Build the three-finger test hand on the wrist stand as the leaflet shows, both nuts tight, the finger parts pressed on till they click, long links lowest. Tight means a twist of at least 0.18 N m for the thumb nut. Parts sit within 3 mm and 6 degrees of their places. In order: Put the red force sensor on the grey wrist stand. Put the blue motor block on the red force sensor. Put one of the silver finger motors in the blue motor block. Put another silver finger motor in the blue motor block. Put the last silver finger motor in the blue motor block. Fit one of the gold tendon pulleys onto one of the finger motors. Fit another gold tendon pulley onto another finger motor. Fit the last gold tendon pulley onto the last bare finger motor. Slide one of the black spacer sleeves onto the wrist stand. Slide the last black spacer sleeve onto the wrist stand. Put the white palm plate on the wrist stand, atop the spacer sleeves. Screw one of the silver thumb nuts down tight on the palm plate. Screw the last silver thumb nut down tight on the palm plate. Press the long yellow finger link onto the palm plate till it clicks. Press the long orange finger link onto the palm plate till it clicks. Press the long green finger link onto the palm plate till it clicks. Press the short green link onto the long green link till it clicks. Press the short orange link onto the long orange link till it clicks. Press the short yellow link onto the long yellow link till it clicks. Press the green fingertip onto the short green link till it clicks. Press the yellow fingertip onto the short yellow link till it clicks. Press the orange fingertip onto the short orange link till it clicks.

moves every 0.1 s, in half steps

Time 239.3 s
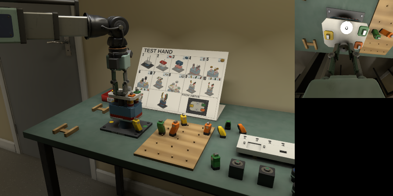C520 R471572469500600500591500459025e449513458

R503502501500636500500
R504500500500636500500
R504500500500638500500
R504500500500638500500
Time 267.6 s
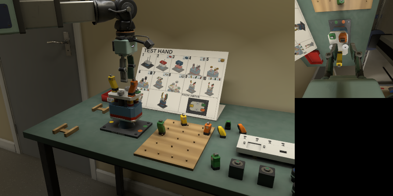C520 R479556467500600500454500411036e456500456

R509432501500498504500
R538470487503498507500
R563504474504500509500
R580544463504500509500
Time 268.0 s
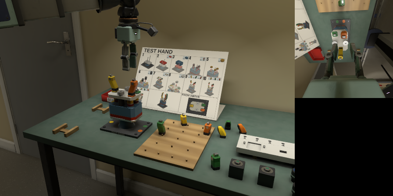C520 R483548466497600501454500411036e462493455

R585574459505500511500
R582602458506498510500
R580618459506500510500
R573626462505498511500
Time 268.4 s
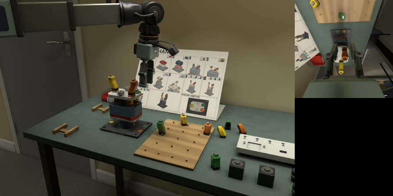C520 R498563459490599505455500411036e479507448

R567624464504500509500
R551610471503500507500
R533592480502500506500
R517566489
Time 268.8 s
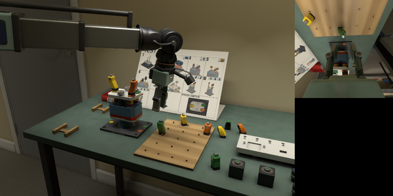C520 R507583453485599507455499411036e491524443

R510544494
R506524498
hold
hold
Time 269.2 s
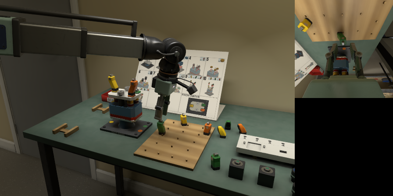C520 R509589453484599507455499411036e493529442

hold
R503520501502500499500
R504540500503502501500
R504550500
